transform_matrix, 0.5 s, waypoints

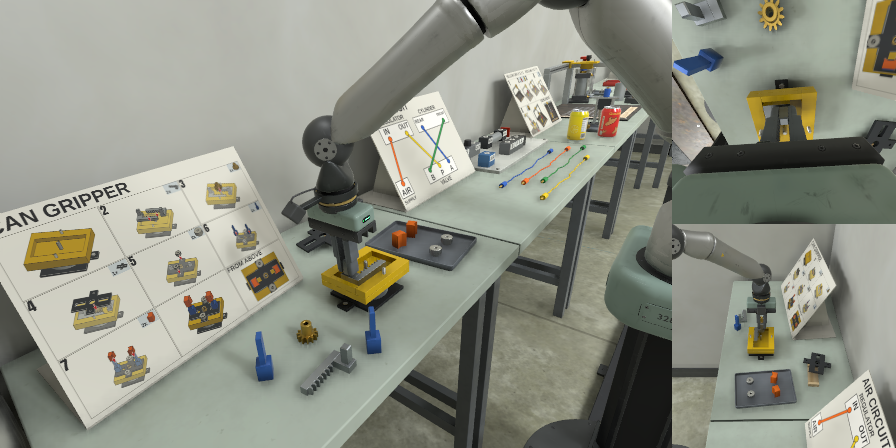R 368 -451 879, -10 0 -100, 0 -100 0, 11. Camera 804 -42 1229, -65 -64 -41, -67 73 -8
matrix: 0.995 0.002 -0.099 0.368 0.002 -1.000 0.000 -0.451 -0.099 0.000 -0.995 0.879; gripper: 0.011

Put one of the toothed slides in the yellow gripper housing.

matrix: 0.995 0.003 -0.097 0.369 0.003 -1.000 0.003 -0.450 -0.097 -0.003 -0.995 0.871; gripper: 0.000
